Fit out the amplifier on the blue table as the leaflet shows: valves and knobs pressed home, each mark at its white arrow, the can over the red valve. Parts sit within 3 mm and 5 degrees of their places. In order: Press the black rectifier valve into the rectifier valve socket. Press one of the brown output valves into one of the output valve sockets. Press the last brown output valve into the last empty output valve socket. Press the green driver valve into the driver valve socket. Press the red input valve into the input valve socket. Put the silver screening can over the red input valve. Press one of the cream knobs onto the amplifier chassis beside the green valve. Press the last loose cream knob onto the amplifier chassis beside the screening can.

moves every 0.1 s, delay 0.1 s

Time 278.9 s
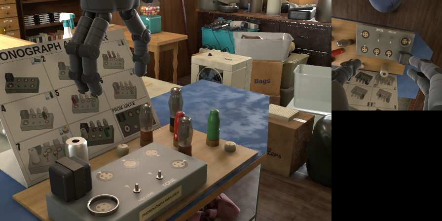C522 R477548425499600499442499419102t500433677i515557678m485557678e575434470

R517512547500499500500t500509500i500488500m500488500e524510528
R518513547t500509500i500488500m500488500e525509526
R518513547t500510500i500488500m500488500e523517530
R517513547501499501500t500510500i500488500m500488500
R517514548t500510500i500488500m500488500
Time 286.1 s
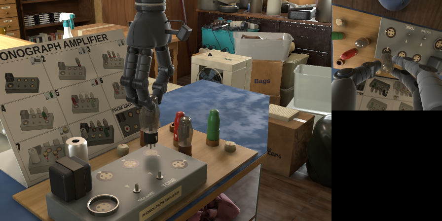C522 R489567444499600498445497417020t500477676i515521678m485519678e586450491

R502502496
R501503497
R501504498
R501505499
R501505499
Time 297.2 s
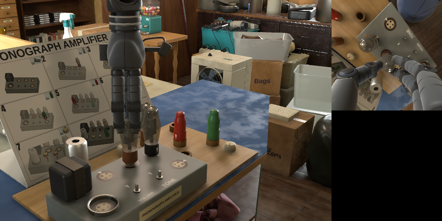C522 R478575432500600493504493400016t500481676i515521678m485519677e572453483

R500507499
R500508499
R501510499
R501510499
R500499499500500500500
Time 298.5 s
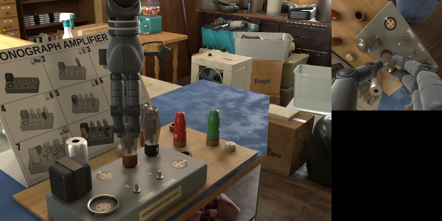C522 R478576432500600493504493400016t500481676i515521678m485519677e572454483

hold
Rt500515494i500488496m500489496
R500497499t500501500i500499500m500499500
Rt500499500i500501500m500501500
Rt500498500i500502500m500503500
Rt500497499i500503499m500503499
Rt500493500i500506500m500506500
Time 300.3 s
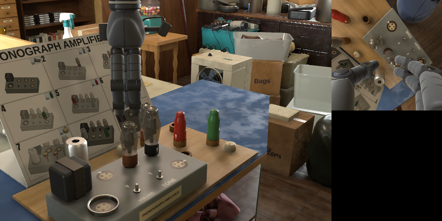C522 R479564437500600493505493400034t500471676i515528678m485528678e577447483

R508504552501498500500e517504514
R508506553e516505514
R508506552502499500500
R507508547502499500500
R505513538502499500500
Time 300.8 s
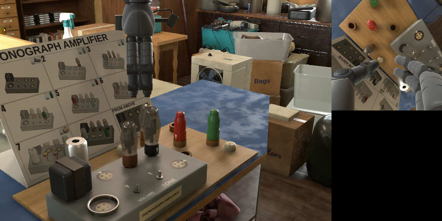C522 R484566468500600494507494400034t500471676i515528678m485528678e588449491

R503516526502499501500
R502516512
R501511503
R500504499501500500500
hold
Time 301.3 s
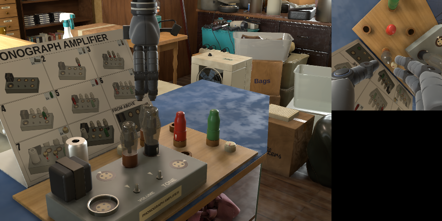C522 R485574478500600496509496400034t500471676i515528678m485528678e589453494

hold
hold
R501503499
R501508499
R501515499e495509502
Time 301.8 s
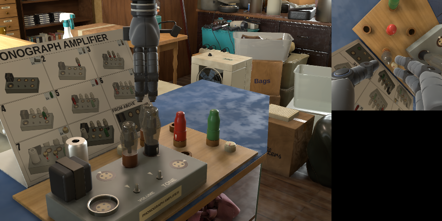C522 R485575478500600496509496400034t500471676i515528678m485528678e589454495

R501519499e494511502
R501517498
R501511499
R501504499
hold
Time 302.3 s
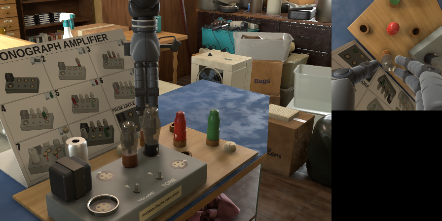C522 R485583478500600496509496400034t500471676i515528678m485528678e588458496

hold
hold
Rt500504500i500495500m500496500
R500499499
Rt500504500i500495500
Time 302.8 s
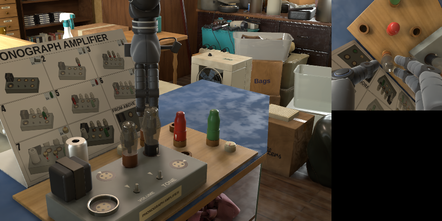C522 R485584478500600496509496400028t500474676i515524678m485525678e588458496

Rt500504500i500495500m500496500
Rt500504500i500495500
Rt500504500i500495500m500496500
Rt500501501i500495500m500496501
Ri500499499m500501500
Rt500511496i500491497m500493498
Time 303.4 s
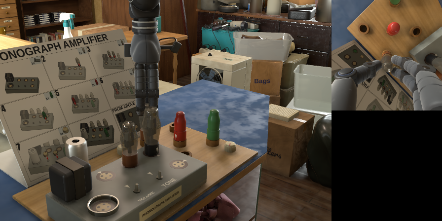C522 R485583478500600496509496400020t500477677i515519679m485521678e588458496

Rt500523490i500484493m500485494
Rt500530485i500477490m500478491
Rt500528486
Rt500528486i500476490m500477490
hold
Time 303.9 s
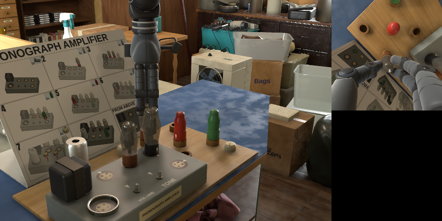C522 R485584478500600496509496400015t500481676i515518678m485520677e588458496

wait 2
R500495499
R500489499
R500478498
R500464496
R498456488e502478489
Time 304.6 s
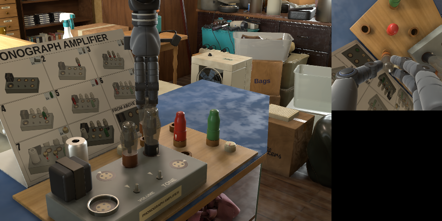C522 R485577478500600496509496400015t500481676i515517678m485520677e589456495

R495455477e496476484
R491462466e490481482
R488471458e484487482
R487477453e481490482
R488478452e481490481
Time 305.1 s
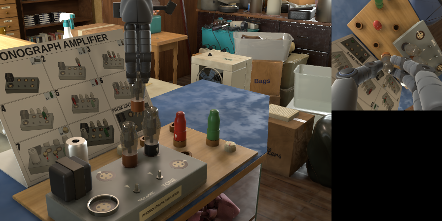C522 R480557460500600497509497400015t500481676i515517678m485520677e585443485

R488479452e482491480
R488479452e481491479
R487479452
R485478451
R486488454
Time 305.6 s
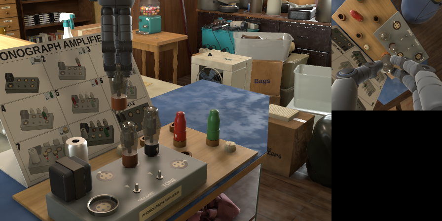C522 R473547437500600497508497400015t500481676i515517678m485520677e577437476

R488503457e476504482
R491520468e478512490
R495532482e482519501
R499539494e486524509
R501541498e489526511
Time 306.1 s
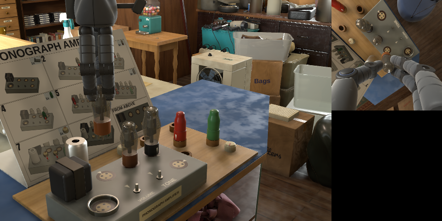C522 R467557421500600497508497400015t500481676i515517678m485520677e564442469

R502535498e491523509
R501523497
R500511498
R501504498
R501500499
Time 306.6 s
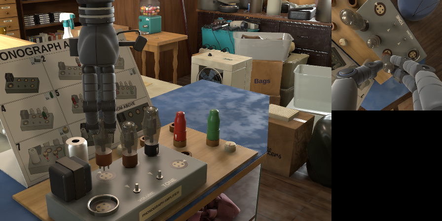C522 R468569421500600496509496400015t500481676i515517678m485520677e561449472

hold
hold
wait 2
R501500497499500499500
R501501496498500498500
R501503497498500498500
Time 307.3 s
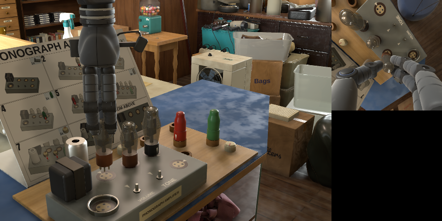C522 R468570420501600495509495400015t500481676i515517678m485520677e561450472

R500504497
R500504498
R501504498
R501504498t500527487i500477490m500476490
R501504498
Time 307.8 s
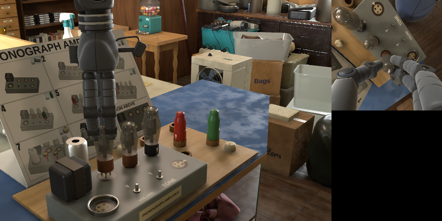C522 R468573420502600494508494401015t500481676i515517678m485520677e560452473

R500505498
R500506498
R501507499
R501506499
R500507499
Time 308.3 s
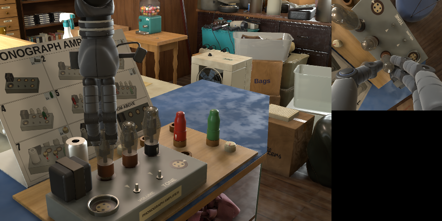C522 R468575420502600494509494401015t500481676i515517678m485520677e560453473

R500509498
R500511498
R500511498
R501499498t500527486m500477491
hold
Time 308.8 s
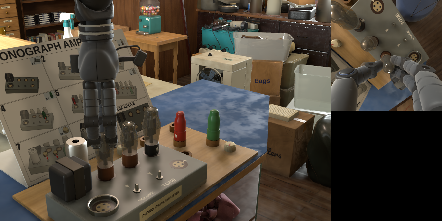C522 R468576420502600494509493401015t500481675i515517678m485520677e559455473

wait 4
R500498498
R500497498
hold
hold
Rt500514494i500488496m500488496
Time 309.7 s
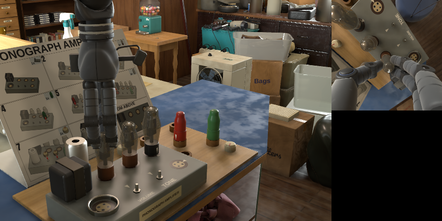C522 R468576420502600494509494401016t500481675i515517678m485521678e559454473

Rt500500499i500499500m500499500
Rt500499500i500501500m500501500
Rt500498500i500503500m500503500
Rt500498500i500504500m500504500
Rt500496500i500508500m500505500
Rt500495501
Ri500504500m500501500
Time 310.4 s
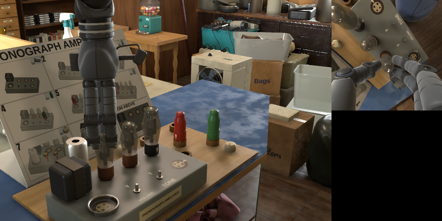C522 R468575420502600494508494401026t500476676i515523678m485526678e559454473

hold
hold
R501496499
R501490499
R502480500
R504469502
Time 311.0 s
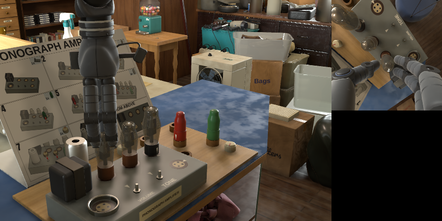C522 R468573420502600494508494401031t500473677i515526678m485526678e561452473

R512468510e518482504
R523475522e528485514
R532487532500499500500e534493524
R535497537e536499528
R536502537e536502528
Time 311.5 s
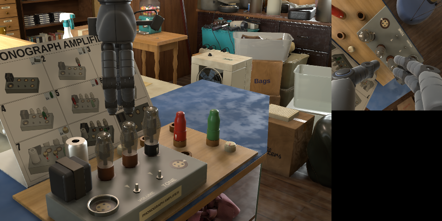C522 R480561431501600494509494401031t500473677i515526678m485526678e578445482

R536504535500499500500e536503526
R535504533
R535503533
R536504534501499499500
R536504535e538505519
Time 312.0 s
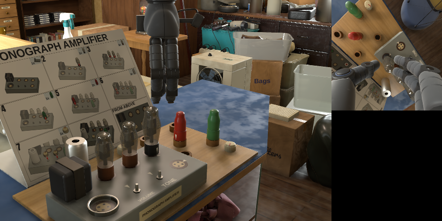C522 R497563449500600493510493401031t500473677i515526678m485526678e595447493

R535504535500499500500e539504517
R535503535
R535504535
R535506535501499500500e538509515
R530511529
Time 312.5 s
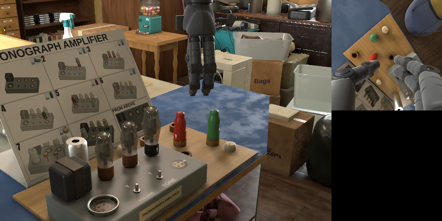C522 R519567470500600493512493401031t500473677i515526678m485526678e623451505

R522520521
R513524512
R506519504
R502510499
hold
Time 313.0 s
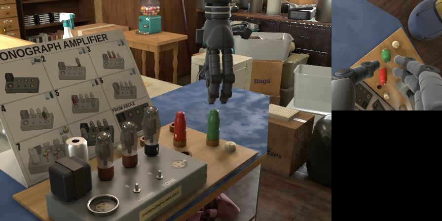C522 R528577479500600494513494401031t500473677i515526678m485526678e628457509

hold
R500498499
hold
hold
R499503498
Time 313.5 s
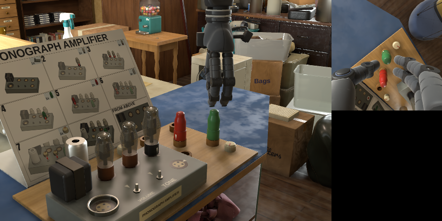C522 R528577479500600494513494401031t500473677i515526678m485526678e628457509

R499509498e496504501
R499516498
R499520498
R499517498
R500510498
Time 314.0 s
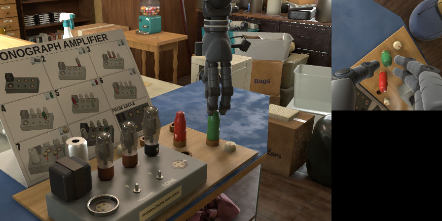C522 R527585479501600494513494401031t500473677i515526678m485526678e625461510

R500503498
hold
hold
Rt500504500i500495500m500496500
Rt500505500m500495500
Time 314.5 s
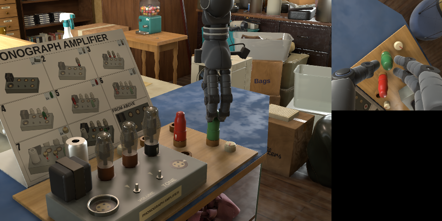C522 R527587478500600494513494401029t500473677i515525678m485525678e625462510

Rt500505500i500494500m500495500
R501499499t500505500i500494500m500495500
Rt500505500i500494500m500495500
Rt500501500i500499500m500495500
Rm500495500
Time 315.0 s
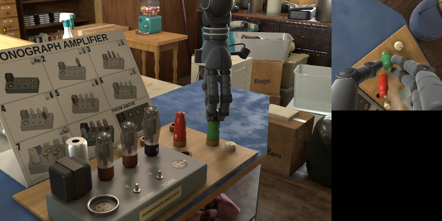C522 R527587479500600494513494401017t500479677i515519679m485518678e625462510

Rm500495500
Rt500502499i500498499m500499500
Rt500513495i500490496m500493496
R500498499t500522491i500483494m500486494
R500493499t500522490i500482493m500485493
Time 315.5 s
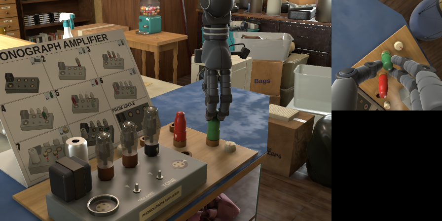C522 R527587479500600494513494401013t500481676i515519678m485514677e625462510

R500486498i500481493
R498477493e501489495
R494472486t500521491i500480492m500485494e496485492
R488478472t500521490e485488491
R482487461t500522490i500479492e474492490
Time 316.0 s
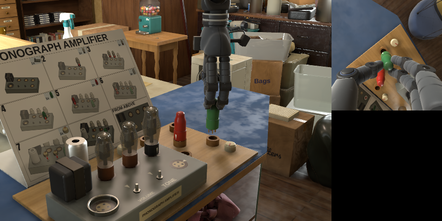C522 R524577473500600494513494401012t500482676i515519678m485514677e623456507

R479491456i500479491m500484493e468493489
R478490456t500523489i500478491e468493488
R479490456m500483493e469494487
R481490455t500525488i500477490m500482492e470495486
R481490455t500527486i500475489m500481491e469495485
